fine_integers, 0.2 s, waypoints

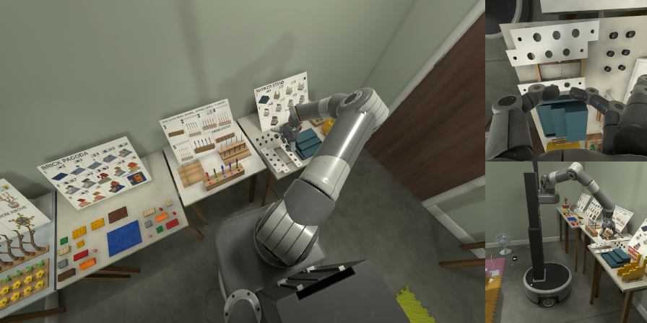R 571 -350 891, 8 0 -100, 100 2 8, 16, tips 0 -23 157, 30 124 157, 0 16 159, -30 124 158. Base. Head -20 58. Camera 5 133 1812, 50 -18 -85, -34 -94 0
57128,-34979,89150,21591,22016,884,1573,0,-2312,15741,3034,12435,15736,0,1591,15892,-3034,12360,15797,0,0,0,-3474,10128

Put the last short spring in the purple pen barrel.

57134,-34990,87535,21596,22014,884,1451,0,-2057,15660,3034,12435,15636,0,1891,15992,-3034,12460,15697,0,0,-2,-3469,10128
